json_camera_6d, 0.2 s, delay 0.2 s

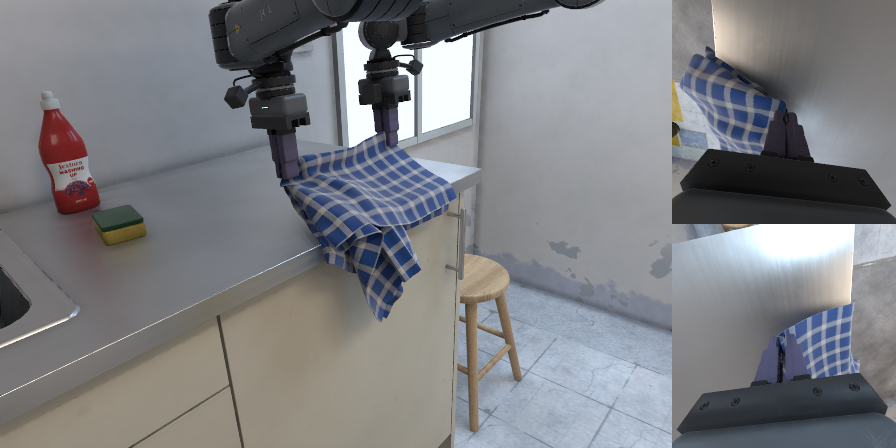R 106 -174 970, 12 93 33, 70 16 -70, 11. L -82 -91 797, 11 94 33, -70 -16 69, 6. Base. Camera 1203, -7 -92 -38
{"right": {"position": [0.106, -0.174, 0.970], "rotation": [0.706, -0.317, 0.633, 0.698, 0.159, -0.698], "gripper": 0.011}, "left": {"position": [-0.082, -0.091, 0.797], "rotation": [-0.705, 0.310, -0.638, -0.701, -0.163, 0.695], "gripper": 0.006}, "base": [0.000, 0.000, 0.000]}

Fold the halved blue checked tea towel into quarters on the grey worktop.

{"right": {"position": [0.056, -0.169, 1.026], "rotation": [0.712, -0.316, 0.628, 0.686, 0.118, -0.718], "gripper": 0.006}, "left": {"position": [-0.131, -0.089, 0.852], "rotation": [-0.705, 0.309, -0.638, -0.694, -0.121, 0.709], "gripper": 0.005}, "base": [0.000, 0.000, 0.000]}
